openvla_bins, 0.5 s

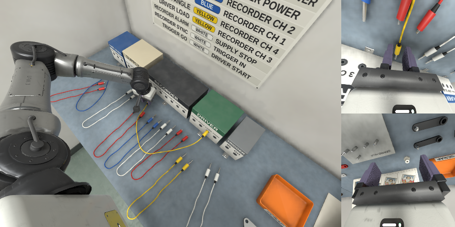R 437 507 355, 0 47 88, -64 -67 36, 94. L -118 -70 773, 3 40 92, -91 -37 19, 25. Base. Head 50 62. Camera 1509, 0 -47 -88

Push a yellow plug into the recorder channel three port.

128 128 128 128 128 128 255 128 136 144 128 128 129 69 128 128 128 128 128
